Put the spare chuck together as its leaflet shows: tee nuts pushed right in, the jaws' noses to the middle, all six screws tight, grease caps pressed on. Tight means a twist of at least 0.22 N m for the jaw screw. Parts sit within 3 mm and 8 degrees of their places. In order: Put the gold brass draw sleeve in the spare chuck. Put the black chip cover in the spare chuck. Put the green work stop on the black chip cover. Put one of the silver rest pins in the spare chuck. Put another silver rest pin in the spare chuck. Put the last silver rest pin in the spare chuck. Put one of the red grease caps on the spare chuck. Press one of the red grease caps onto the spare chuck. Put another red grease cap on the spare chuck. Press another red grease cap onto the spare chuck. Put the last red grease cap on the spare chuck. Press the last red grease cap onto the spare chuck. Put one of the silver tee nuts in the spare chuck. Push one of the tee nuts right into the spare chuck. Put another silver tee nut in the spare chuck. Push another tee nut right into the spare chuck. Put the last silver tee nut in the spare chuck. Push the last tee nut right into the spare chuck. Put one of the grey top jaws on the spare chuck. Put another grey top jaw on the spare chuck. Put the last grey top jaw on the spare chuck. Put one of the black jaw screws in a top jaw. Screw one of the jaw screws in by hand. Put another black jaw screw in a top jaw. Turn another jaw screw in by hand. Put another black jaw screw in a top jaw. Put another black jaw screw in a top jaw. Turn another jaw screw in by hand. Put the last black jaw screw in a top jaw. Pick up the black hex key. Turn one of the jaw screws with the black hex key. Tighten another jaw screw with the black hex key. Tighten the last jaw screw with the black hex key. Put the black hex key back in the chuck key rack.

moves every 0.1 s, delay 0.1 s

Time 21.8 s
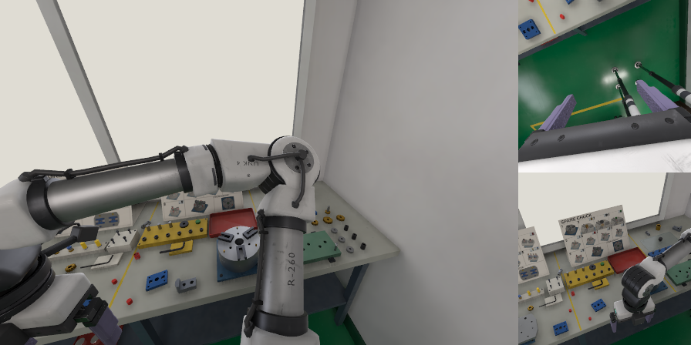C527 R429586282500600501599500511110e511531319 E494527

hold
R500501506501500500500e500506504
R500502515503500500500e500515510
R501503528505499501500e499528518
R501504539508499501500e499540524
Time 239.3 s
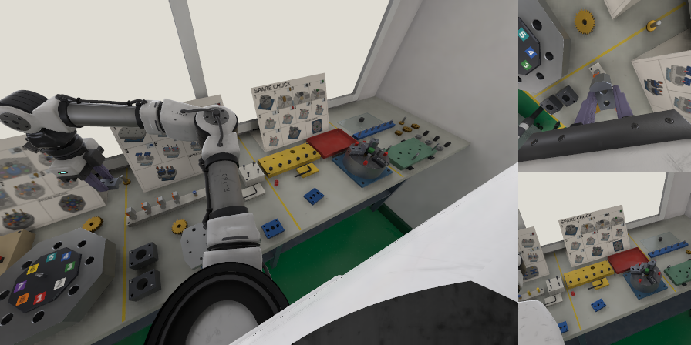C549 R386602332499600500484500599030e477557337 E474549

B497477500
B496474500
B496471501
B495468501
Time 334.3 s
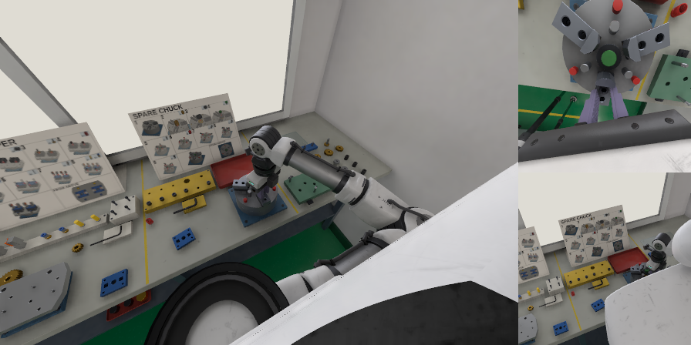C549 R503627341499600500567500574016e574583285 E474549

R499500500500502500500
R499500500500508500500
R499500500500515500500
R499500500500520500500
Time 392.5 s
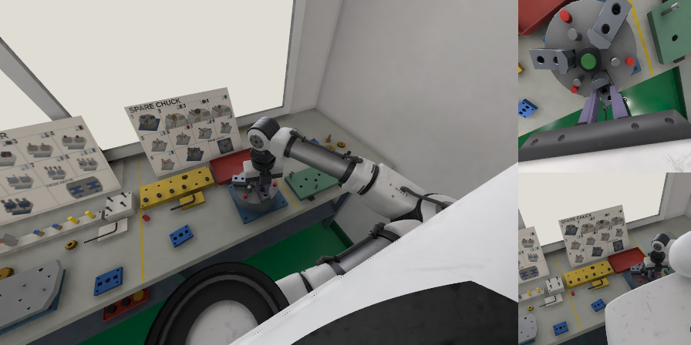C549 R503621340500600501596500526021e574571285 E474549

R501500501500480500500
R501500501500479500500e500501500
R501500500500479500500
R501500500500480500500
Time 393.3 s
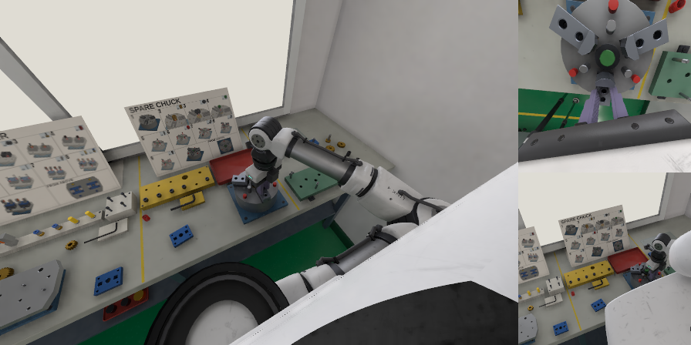C549 R503621341499600501568500574021e575574285 E474549

R500500500500499500500
R500500500500500500479
hold
hold
hold
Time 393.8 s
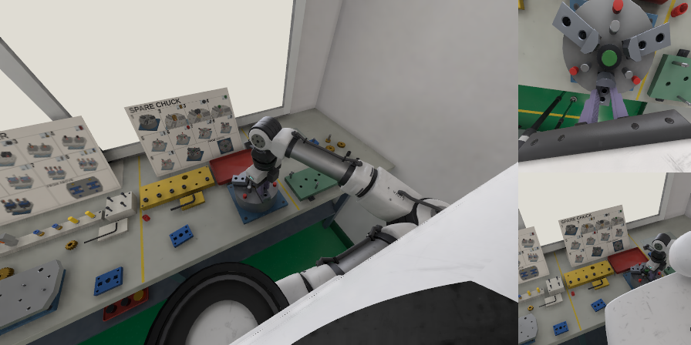C549 R503621341499600501567500574016e574574285 E474549

hold
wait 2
R500500500500507500500
R499500499500515500500e500495500
R499500499500519500500
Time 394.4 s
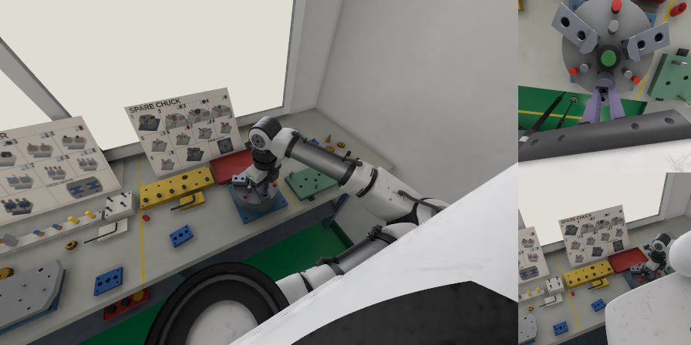C549 R503621341499600501572500570015e575574285 E474549

R499500499500520500500
R499500499499520500500
R499500499499520500500e500495500
R499500499500520500500
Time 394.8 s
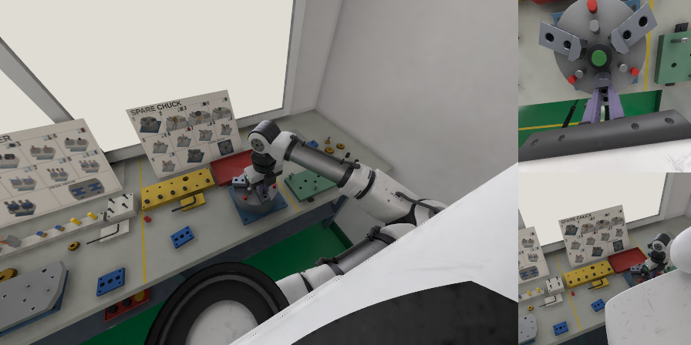C549 R503623341500600500589500546014e574574285 E474549

R499500499500521500500
R498500499500521500500
R498500500500520501500
R499500500500514501500e500496499
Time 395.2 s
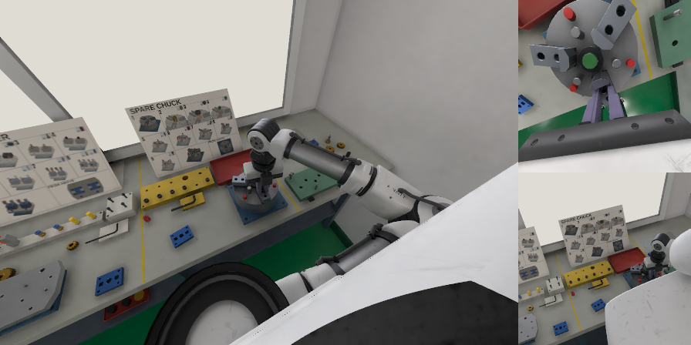C549 R503622340500600501598500519014e574573285 E474549

R499500500
R499500500500502500500
hold
R499500500500501500514
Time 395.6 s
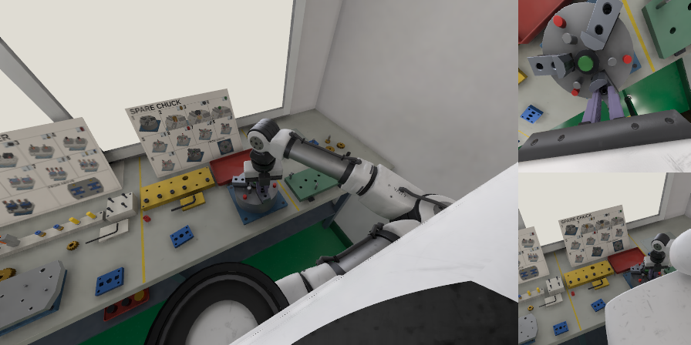C549 R503622341500600501600500510014e574571285 E474549

R499500500500500500508
hold
hold
hold
R501500500500494500500
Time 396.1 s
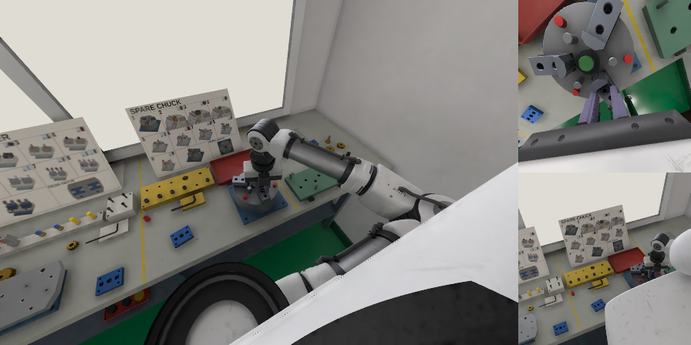C549 R502622340500600501600500510022e574571285 E474549

R501500500500486500500
R501500500500481500500
R501500500500479500500
R501500500500479500500
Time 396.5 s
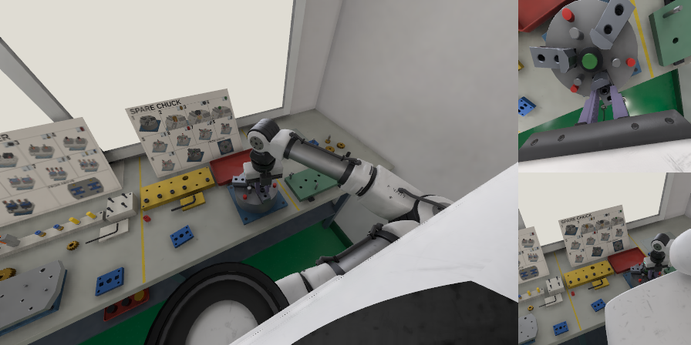C549 R503622340500600501595500530022e574573285 E474549

R501500501500480500500e500501499
R501500501500480500500
R501500501500480500500
R501499501500480500500
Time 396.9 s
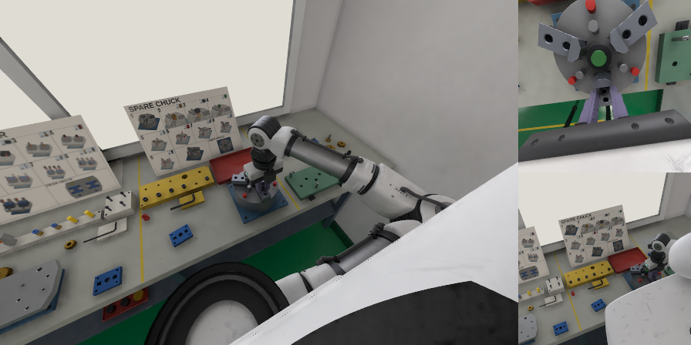C549 R503620341499600500582500557022e574572285 E474549

R501500501500480500500e501500500
R501500500500486500500
hold
hold
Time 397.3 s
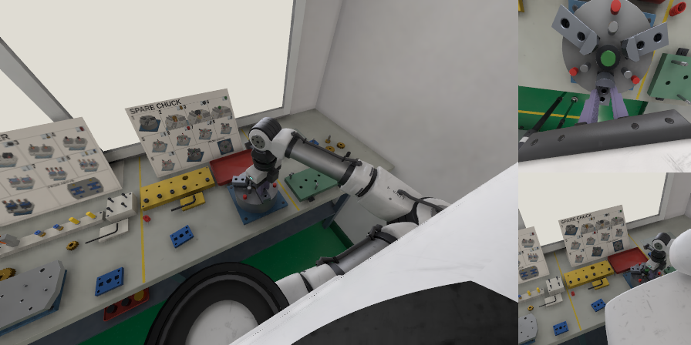C549 R503623341499600500567500574022e575575285 E474549

R500500501500501500479
hold
R500500500500500500500
hold
